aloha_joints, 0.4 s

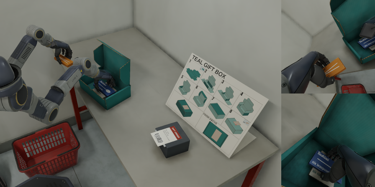R joints -46 39 20 55 -30 -60 30, 574 86 833, 0 0 -100, 100 6 0, 52, tips 15 9 124, 21 76 126, 4 76 125, -12 75 122, -28 89 109. L joints 34 15 -17 110 9 -87 -5, 473 310 933, 0 0 -100, -99 -15 0, 39, tips 15 -17 124, 20 -72 125, 4 -72 125, -12 -71 122, -28 -68 109. Torso joints 632. Base. Camera 21 -927 1774, 47 59 -66, 78 -63 0
[0.601, 0.262, -0.302, 1.913, 0.157, -1.518, -0.086, 0.41, 0.015, -0.017, 0.124, 0.020, -0.072, 0.125, 0.004, -0.072, 0.125, -0.012, -0.071, 0.122, -0.028, -0.068, 0.109, -0.796, 0.684, 0.345, 0.964, -0.524, -1.043, 0.526, 0.54, 0.015, 0.009, 0.124, 0.021, 0.076, 0.126, 0.004, 0.076, 0.125, -0.012, 0.075, 0.122, -0.028, 0.089, 0.109, 0.632, 0.000, 0.000, 0.000]

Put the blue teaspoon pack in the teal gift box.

[0.601, 0.263, -0.302, 1.913, 0.157, -1.519, -0.086, 0.25, 0.014, -0.042, 0.119, 0.020, -0.058, 0.122, 0.004, -0.065, 0.123, -0.012, -0.067, 0.121, -0.028, -0.068, 0.109, -0.795, 0.685, 0.346, 0.960, -0.523, -1.044, 0.526, 0.72, 0.015, 0.000, 0.124, 0.021, 0.091, 0.125, 0.004, 0.089, 0.126, -0.012, 0.090, 0.122, -0.028, 0.099, 0.106, 0.632, 0.000, 0.000, 0.000]
